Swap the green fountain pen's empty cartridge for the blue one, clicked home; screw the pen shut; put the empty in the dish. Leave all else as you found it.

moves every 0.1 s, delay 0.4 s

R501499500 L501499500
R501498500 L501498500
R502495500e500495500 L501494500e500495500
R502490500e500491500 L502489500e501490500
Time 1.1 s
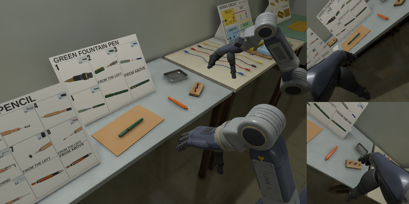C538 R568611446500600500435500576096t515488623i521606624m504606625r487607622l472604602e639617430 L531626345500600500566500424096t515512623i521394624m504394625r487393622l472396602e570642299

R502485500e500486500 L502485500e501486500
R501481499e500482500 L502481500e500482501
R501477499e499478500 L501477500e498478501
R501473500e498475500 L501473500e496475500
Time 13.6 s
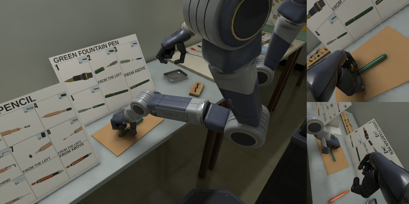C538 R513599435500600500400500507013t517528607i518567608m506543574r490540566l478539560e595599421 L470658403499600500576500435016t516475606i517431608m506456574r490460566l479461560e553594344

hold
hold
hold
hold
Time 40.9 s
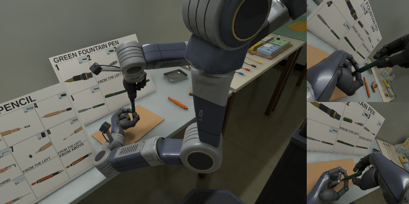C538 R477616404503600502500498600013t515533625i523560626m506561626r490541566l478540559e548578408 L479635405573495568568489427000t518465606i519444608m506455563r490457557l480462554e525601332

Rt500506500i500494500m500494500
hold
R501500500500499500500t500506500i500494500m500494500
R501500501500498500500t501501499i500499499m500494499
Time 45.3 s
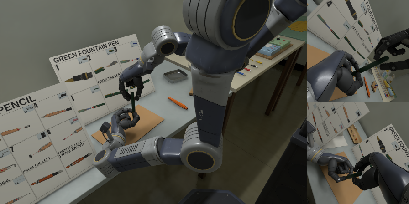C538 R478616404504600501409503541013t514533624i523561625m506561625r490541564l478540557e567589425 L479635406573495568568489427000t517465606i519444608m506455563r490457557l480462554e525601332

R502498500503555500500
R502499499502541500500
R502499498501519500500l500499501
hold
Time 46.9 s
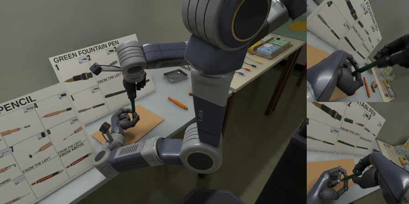C538 R477616404504600502481499598007t515536625i524556625m506558625r490540566l478539560e548578409 L479635405573495568568489427000t517465606i519444608m506455563r490457557l480462554e525601332

R501500500498445499500l500500498e525506525
R501500500498445499500r500500497l500500498
R501499501498445499500r500500497l500500498
R501499501497445499500
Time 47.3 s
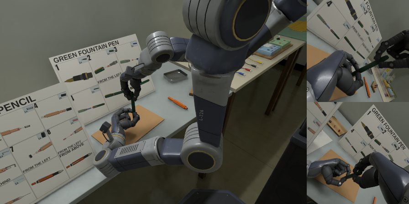C538 R478616404504600502410503543004t516538624i524557625m506557625r490540563l479540557e567589425 L479635406573495568568489427000t518465606i519444608m506455563r490457557l480462554e525601332

R500499501497444499500r500501497l500501498
R500500501497444498500
R501499501497445498500
R501499500497445498500t499510497r499501499l500501498
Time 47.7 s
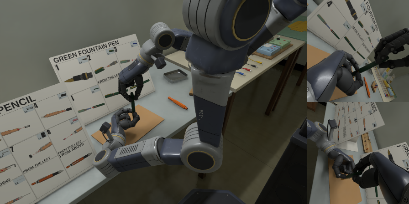C538 R478616404504600503404505473004t516538624i524557625m506557625r490540560l479540554e571588432 L479635406573495568568489427000t517465606i519444608m506455563r490457557l480462554e525601332

R500499500497448498500
R500499500498452499500
R501499499498466500500r500501499
R502499499499484500500
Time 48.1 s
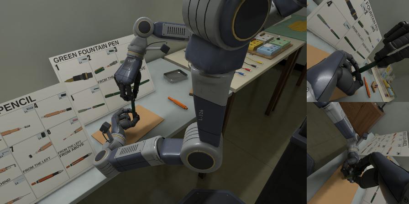C538 R478616404503600503456504410004t516538624i524557625m506557625r491541557l479541553e561578440 L479635406573495568568489427000t517465606i519444608m506455563r490457557l480462554e525601332

hold
hold
hold
hold
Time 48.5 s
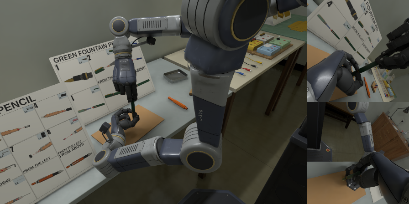C538 R477616404503600502514501401004t516538624i524557625m506557625r490542556l478542551e544563434 L479635405573494568568489427000t517465606i519444608m506455563r490457557l480462554e525601332

R501499499500501500500t499507498i499497499m500497499
R502499499500504500500t500502500i500499500m500499500
R502499500501520500500t500499500i500501500m500501500
R502500501502538501500t500498500i500502500m500502500e534529521
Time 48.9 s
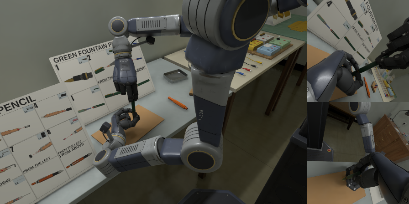C538 R477616404503600502515501401004t516538624i524557625m506557625r490542556l478542551e543562433 L479635406573495568568489427000t517465606i519444608m506455563r490457557l480462554e525601332

R503500500502547501500t500498500i500503500m500503500
R503499499501549501500
R502499499501549502500i500501500m500501500
R501499498502549502500i500499500m500499500
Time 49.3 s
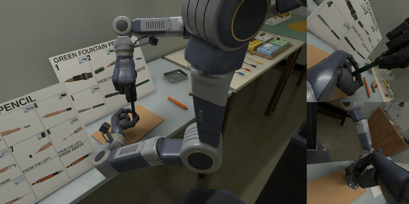C538 R477616404504600503494503400007t516536625i524557625m506558625r490542556l478542551e547565435 L479635405573494568568489427000t517465606i519444608m506455563r490457557l480462554e525601332

R501499498502550501500i500499500
R501499499502550501500t500499500r500499502l500499501
R501500499502549501500
R501500499502549501500
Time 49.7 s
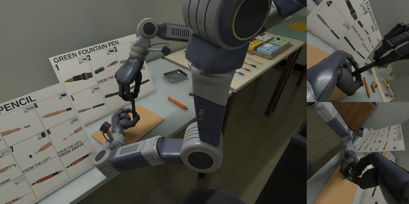C538 R478616404504600502423504437010t516535625i524560625m506560625r490542556l478542551e567582439 L479635406573495568568489427000t517465606i519444608m506455563r490457557l480462554e525601332

R501500499502550501500i500501500m500501500r500500503l500500502
R501500499503550501500r500500504l501499505
R501500499503550500500t500499499i500502500r500499503
R501500500502550500500r500500502l500500503e468486478
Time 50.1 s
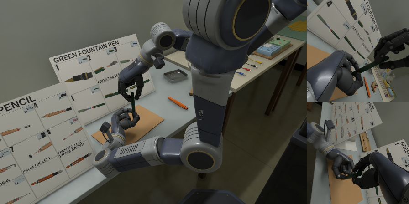C538 R478616404504600502400504497010t515534625i524559625m506559625r490541558l478541552e571588433 L479635406573495568568489427000t517465606i519444608m506455563r490457557l480462554e525601332

R501499500502550501500r500500502l500500502
R501498500503550501500r500500502
R501499499503549500500r500500502
R501499499502547500500r500500502l500500501
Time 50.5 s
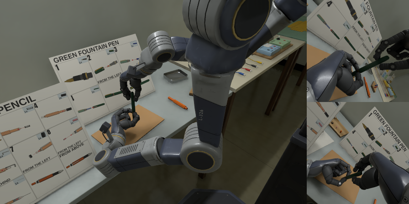C538 R478616404503600501431501572012t515533624i524561625m506560625r490541562l478540557e561586421 L479635405573495568568489427000t517465606i519444608m506455563r490457557l480462554e525601332

R502499498501531500500r500500502
hold
Rr500499501l501499501
R502499501500500500500
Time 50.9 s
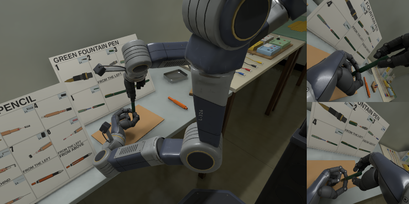C538 R477616404503600502497498600013t515533624i524561625m506560625r490541564l478540558e547576408 L479635405573495568568489427000t517465606i519444608m506455563r490457557l480462554e525601332

hold
Rt500502500i500498500m500497500
Rt500503500i500496500m500496500
R502499501500499500500m500496500
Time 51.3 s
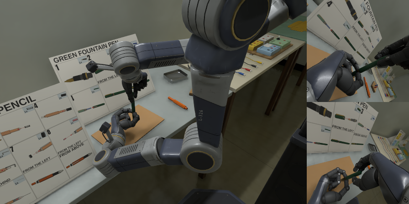C538 R478615404504600502507497600013t515533624i524561625m506560625r490540566l479539559e545574406 L479635406573495568568489427000t517465606i519444608m506455563r490457557l480462554e525601332

Rt499503500i500496500m500495500
R502500501500496500500t499498500i500496500m500495500
R501500501499478500500i500495500m499500500
R501500501498457500500t500503499i499500499m500499499e525523531
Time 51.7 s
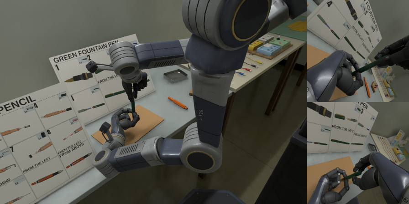C538 R478615404504600502507497600008t516535624i524558625m506557625r490540566l479539559e545574406 L479635405573495568568489427000t517465606i519444608m506455563r490457557l480462554e525601332

R503500500498447499500t501510498i499500499m500499499r500500498l500500498
R503499500498445499500t502514496i499499499m500496498r500500497
R502499500498445499500t501511497i499496499l501500497
R501500499498445499500t500509497i499494498m500495497r500500497
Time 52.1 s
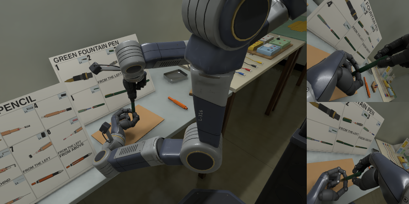C538 R477615404504600502474499597007t515533624i524555625m506555625r490540566l479539559e551580413 L479635405573494568568489427000t517465606i519444608m506455563r490457557l480462554e525601332

R501500500498445499500i499493498r500500497l501501497e526507526
R501499501498445499500t499509497m500495498
R501499501497444499500i499494498r500500497l500500498
R501500500497444499500l500500498
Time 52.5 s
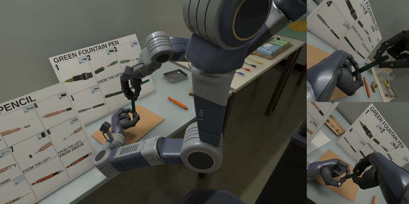C538 R478616404504600502411503546004t517537624i524557625m506555625r490540563l479539557e566588425 L479635406573495568568489427000t518465606i519444608m506455563r490457557l480462554e525601332

R501500501497445499500r500501497l500500498
R501499501497445498500
R500499501497445498500
R500500500497445498500t499510497i499495498r499501499l500501499
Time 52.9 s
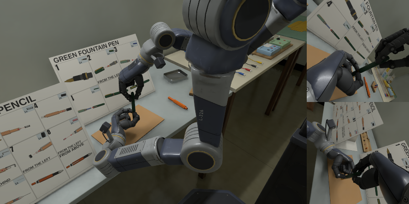C538 R478615404504600503403504475004t516536624i524556625m507555625r490540560l479540554e571587433 L479635406573495568568489427000t517465606i519444608m506455563r490457557l480462554e525601332

R501500500498447498500
R501500500498450499500
R501499499498464499500t498510497m500496499r500501499l500501499
R502499499499484500500
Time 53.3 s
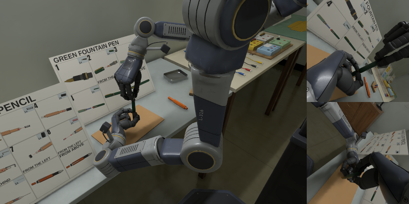C538 R477616404503600503453504412004t516536624i524556625m506555625r491541558l479540552e562578441 L479635406573495568568489427000t517465606i519444608m506455563r490457557l480462554e525601332

hold
R503499501500500500500
Ri499496499r500501499
Rt500505498i499498499m500498499r500501500
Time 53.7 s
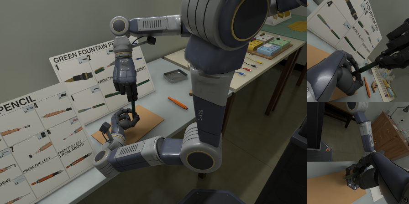C538 R477616404503600502514502401004t515536624i524556625m507555625r490542556l478541551e544562434 L479635405573494568568489427000t517465606i519444608m506455563r490457557l480462554e525601332

Rt500499500i500500499m500500499r500499500
R501500499501513500500t500498500i500502500m500502500r500499500
R502500500502533500500t500497500i500503500m500503500
R503499501502546501500e541534521
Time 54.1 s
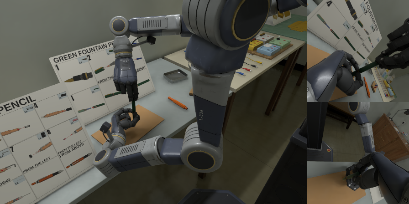C538 R478615404503600502514501401004t515536624i524556625m507555625r490543556l478542551e544562434 L479635406573495568568489427000t517465606i519444608m506455563r490457557l480462554e525601332

R503498500502552502500i500502500m500502500
R502498499501554502500t500501500
R501499498501554502500
R501499498502553502500t500501500m500503500r500500502l500499501
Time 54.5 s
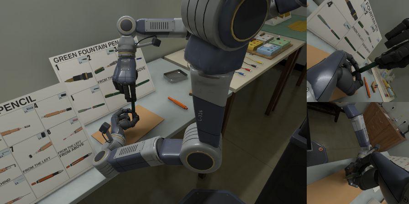C538 R477616404504600503482504402009t515533624i524558625m507557625r490542556l478542551e550568438 L479635405573495568568489427000t517465606i519444608m506455563r490457557l480462554e525601332

R501499498502553501500i500501500r500499504
R500499499502553501500r500499503l500498505
R500499499502554501500r500499506l501499504
R501500499503555501500
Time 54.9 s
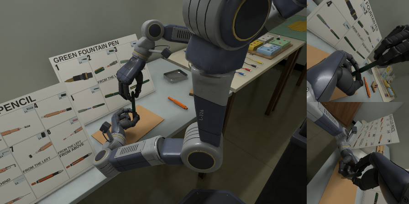C538 R478615404504600502417504445011t515533624i524559625m507558625r490542556l478542551e567582440 L479635406573495568568489427000t517465606i519444608m506455563r490457557l480462554e525601332

R501500499503556501500t500499500r500500504l500500502
R501500500503556501500r500500502l500500502e467487475
R501499500503556501500r500500502
R501499500503556500500r500500502l500500502
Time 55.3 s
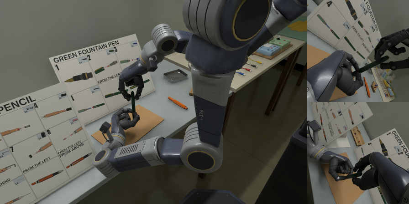C538 R478615404504600501402503522012t515533624i524560625m507561625r490540561l478540555e570588431 L479635406573495568568489427000t517465606i519444608m506455563r490457557l480462554e525601332

R501499499503556500500
R501499498502550500500
R502499498501530500500l501500501
R503499499
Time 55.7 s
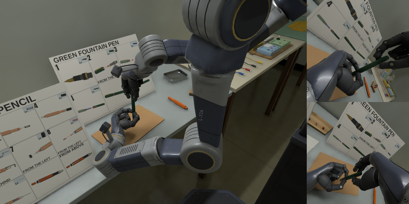C538 R477615405502600501451500587013t515533624i524560625m507561625r490540565l478540557e558584420 L479635405573495568568489427000t517465606i519444608m506455563r490457557l480462554e525601332

hold
hold
R502499500t500504500i500496500m500495500
R502500500500499500500
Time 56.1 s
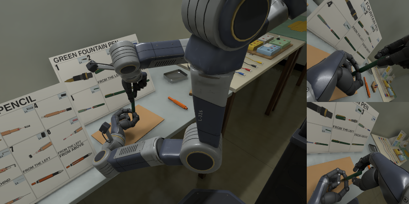C538 R477615404504600502507498600013t515532624i524560625m507561625r490540566l479539559e545574407 L479635405573495568568489427000t517465606i519444608m506455563r490457557l480462554e525601332

R502500500m500495500
R502499500500495500500i499496500m500495500
R502499500499476499500i499500500m500499500
R502500500499456499500t500507498i499498499m499498498r500500499l500500499e526522532
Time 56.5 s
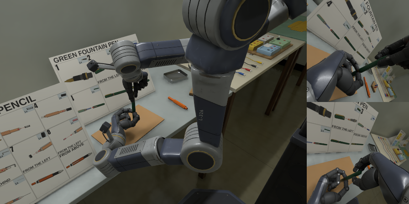C538 R478615404504600502507498600010t515534624i524559625m507559625r490540566l479539559e545574407 L479635406573495568568489427000t517465606i519444608m506455563r490457557l480462554e525601332

R503500501498446499500t501511496i499496498m499497497r500500497l500500497
R503500500498444499500t500511496i499495498
R502499500498445499500i499494498m500496499r500500497
R501499499498445499500r500500497l501501498
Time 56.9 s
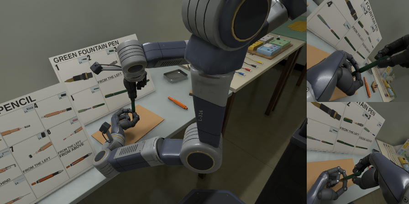C538 R478615404504600502472499596006t516535624i524557625m507556625r490540566l479539559e551580414 L479635405573495568568489427000t517465606i519444608m506455563r490457557l480462554e525601332

R500499500498445499500l501501498e526505526
R501499500497445499500m500496498r500500497l501501498
R501499501497445499500r500500497l500500498
R501499501497444499500
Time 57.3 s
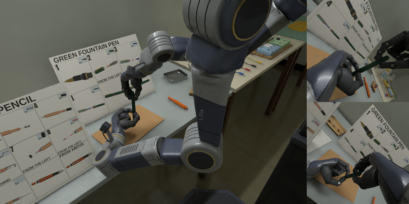C538 R478615404504600502415502553004t516538623i524557625m506555625r490540563l479540556e563587424 L479635406573495568568489427000t517465606i519444608m506455563r490457557l480462554e525601332

R500499501497444499500m500497499r499501497l500500498
R500499501497445499500
R500499501497445498500
R501499500497445498500r500501499l500501499
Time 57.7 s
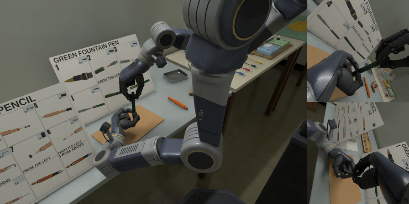C538 R478615404504600503407505462004t516537624i524557625m506555624r491540559l479540553e570585437 L479635406573495568568489427000t517465606i519444608m506455563r490457557l480462554e525601332

R501499500498447498500
R500499500498451499500
R500499499498466500500t499509497r500502499
R501499499499486500500
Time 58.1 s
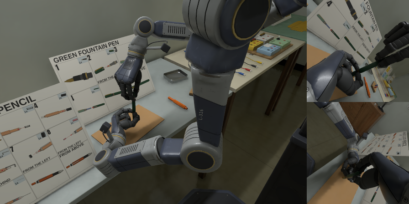C538 R478615405504600503465504406004t516537624i524557625m506555625r490541557l479541552e557573441 L479635406573495568568489427000t517465606i519444608m506455563r490457557l480462554e525601332

R502499500500497500500m500498499
R503499501t499506499i499496499m500499500
Rt500505499
Rt500502500i499498500m500499500
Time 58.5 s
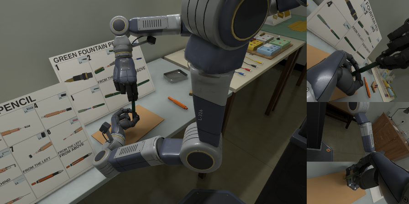C538 R477615404503600502514501401004t515537624i524557625m506555625r490543556l478542551e544561435 L479635405573494568568489427000t517465606i519444608m506455563r490457557l480462554e525601332

R501499499500502500500t500500499i500501500m500500499
R501500500501516500500t500499500i500502500m500502500
R502500501502534501500t500498500i500503500m500503500e531526521
R503500502502546501500m500502500
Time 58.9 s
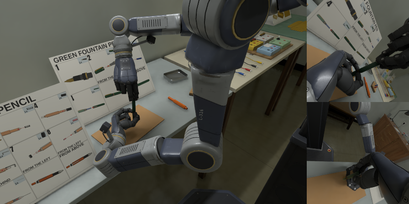C538 R478615404503600502515501401004t515537624i524557625m506555625r490543556l478542551e544561435 L479635406573495568568489427000t517465606i519444608m506455563r490457557l480462554e525601332

R504499500502552502500t500499500
R502499499502555502500t500501500
R501499498501554502500t500501499
R501499498501553502500
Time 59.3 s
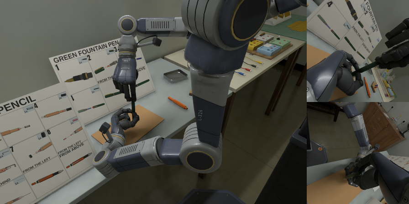C538 R478615405504600503481504402009t515534624i524559626m506557625r490543556l478542551e550567439 L479635405573495568568489427000t517465606i519444608m506455563r490457557l480462554e525601332

R501499498502553501500
R501499499502553501500
R501499499502554501500
R501500499503556501500e482500478
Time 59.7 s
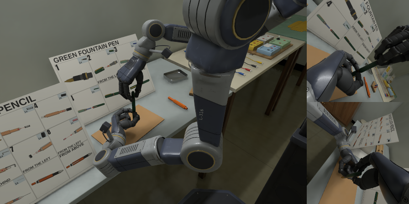C538 R478615405504600502416504446009t515535624i524560626m506558625r490543556l478542551e567581441 L479635406573495568568489427000t517465606i519444608m506455563r490457557l480462554e525601332

R501500499503556501500
R500500500503556501500
R500500499503556500500m500501500
R501499499503556500500r500499501l500500501
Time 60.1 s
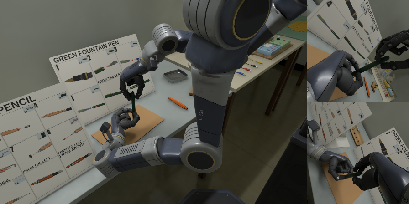C538 R478615405504600501406503534009t515535623i524560626m506558625r490543556l478542551e568587430 L479635406573495568568489427000t517465606i519444608m506455563r490457557l480462554e525601332

R502499499503556500500
R502499499503549500500m500501500
R502499498502528500500
hold
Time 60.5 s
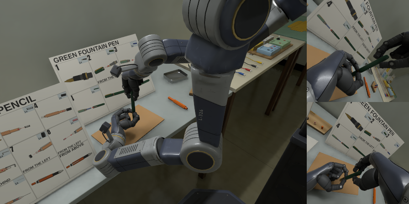C538 R478615405503600501452500588009t515535623i524560626m506558625r490543556l478542551e557584421 L479635406573495568568489427000t518465606i519444608m506455563r490457557l480462554e525601332

hold
Rt500499501r500499504l501498502
Rt500502501i500494500m500496501r500498509l501497508
hold
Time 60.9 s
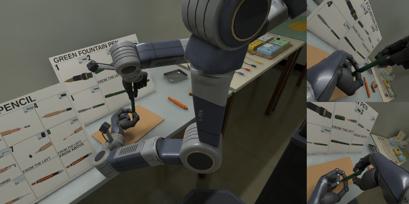C538 R478615404504600503507497600010t515535623i524560626m506559625r490542557l478542552e545574407 L479635405573495568568489427000t518465606i519445608m506455563r490457557l480462554e525601332

R501499500500499500500t501504500i500494499m500496500
Rt501500500i500499499m500494499
R502500500499492500500t501503499i499497499m500498499e503503509
R502500500498472500500t501508498i499495499m500497499r500500499l500501498
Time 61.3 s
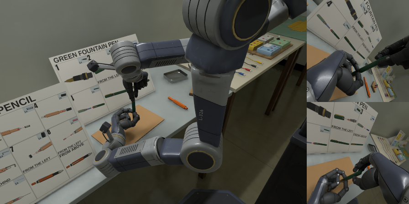C538 R478615404504600503507497600007t514535624i524557626m506557626r490540564l479539558e545574407 L479635405573495568568489427000t518465606i519445608m506455563r490457557l480462554e525601332

R502500501498453499500t501511496i499494498m500498498r500500497l501500497
R502499501498446499500t500511497
R502499500498445499500i498494498m500497498r500500497l501500497
R502499499498445499500t500511497i498493498m499496498r500500497e534515532
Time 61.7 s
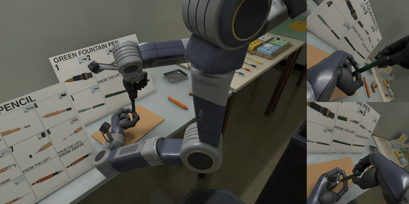C538 R478615404503600502496498600006t515534625i524556626m506555625r490540566l479539560e546575409 L479635405573495568568489427000t518465606i519445608m506455563r490457557l480462554e525601332

R502499500498444499500l500500497
R501500500498444499500r500500497l500500498
R501500500498445499500l500500498
R501500501498446499500r500501497l500501498
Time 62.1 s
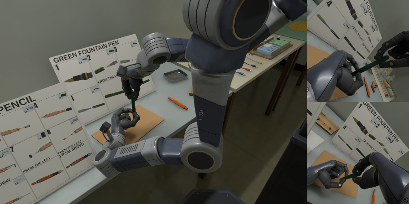C538 R478615405504600502425502566004t515537624i524556626m507555625r490540562l479539556e560585423 L479635406573495568568489427000t518465606i519445608m506455563r490457557l480462554e525601332

R501499501497447499500
R501499501497448499500
R501500501497448498500r499501498l500501499
R501500501498446498500
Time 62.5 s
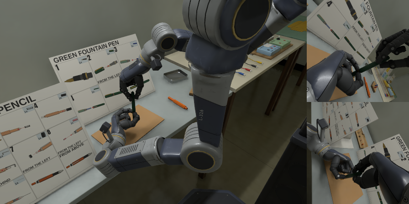C538 R478615404504600503401504489003t515537624i524555626m506555625r491540559l479539553e570587434 L479635406573495568568489427000t517465606i519444608m506455563r490457557l480462554e525601332

R501499501498445498500
R501499500497447498500
R501499500497451498500t501511496i498493497r500502499l500501499
R501499499498466500500
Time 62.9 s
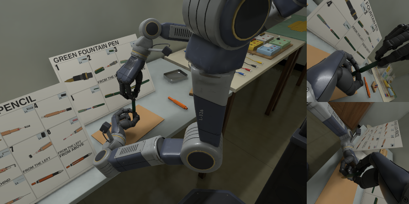C538 R478615405503600503447505416003t514537624i524555626m506554624r490541557l479541552e561576442 L479635406573495568568489427000t517465606i519444608m506455563r490457557l480462554e525601332

R501499499499486500500
R502499500500497500500
Rm501498499
hold
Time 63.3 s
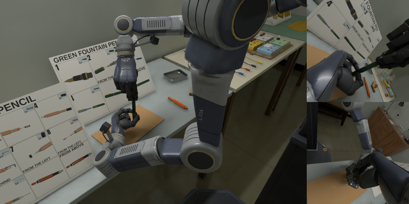C538 R478615405504600502512502401003t515537624i524555626m505554624r490543556l478542551e545562436 L479635405573495568568489427000t517465606i519444608m506455563r490457557l480462554e525601332

hold
Rt500507498i498495499m500498500
R501499500501504500500t500502500i500499500m500499500
R502499500501521500500t500499500i500501500m500501500e519514516
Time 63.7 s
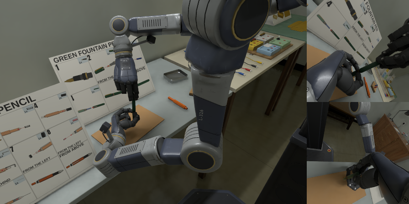C538 R478615405503600502515501401003t515537624i524555626m506555624r490543556l478542551e544561435 L479635406573495568568489427000t517465606i519445608m506455563r490457557l480462554e525601332

R503500500502539501500t500498500i500502500m500502500
R503500500502549501500t500497500i500504500m500504500
R502499500502554502500
R502499499501555502500
